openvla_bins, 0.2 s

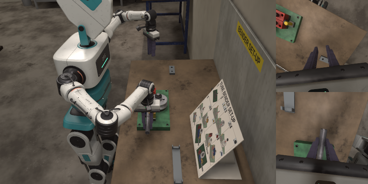R 52 182 1358, 5 80 60, -100 -1 8, 24. L 92 -259 1705, 6 80 60, -49 -50 71, 30. Base. Camera 1038, -6 -79 -60

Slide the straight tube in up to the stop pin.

129 126 131 128 128 128 0 128 128 128 128 128 128 61 128 128 128
